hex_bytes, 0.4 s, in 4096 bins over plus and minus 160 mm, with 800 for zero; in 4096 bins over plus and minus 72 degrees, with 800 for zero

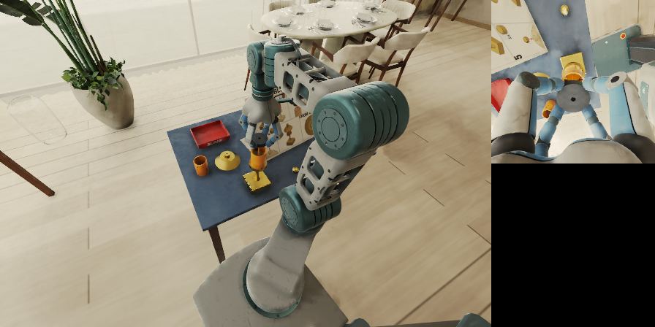R 46 473 507, 0 100 0, -54 0 -84, 49, tips 0 -34 156, 35 0 157, 0 34 157, -34 0 157. Base. Camera 744, 0 77 64, 100 0 0

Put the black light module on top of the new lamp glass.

7FF800876800800800C8E800800800800800800800800800800800800800800800
